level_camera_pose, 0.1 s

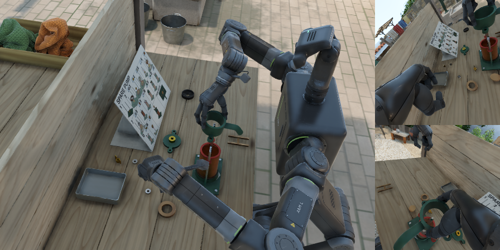R 149 918 938, 16 95 -28, -91 4 -41, 75, tips 14 2 126, 23 92 127, 5 91 125, -10 43 56, -22 42 51. L -37 899 648, -4 100 8, 40 9 -91, 10, tips 18 -29 106, 18 -65 108, 6 -44 74, -10 -40 66, -21 -39 59. Base. Camera 2000, 4 71 70, 100 -6 0
R537730484516595472409504459075t500500500i500500500m500500500r500500500l500500500 L491725412496600508540509409010t500500500i500500500m500500500r500500500l500500500 B500500500

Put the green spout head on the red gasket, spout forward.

R537734484517594471409504459060t503532498i498491501m501478497l501499501 Lt500500501l500500501
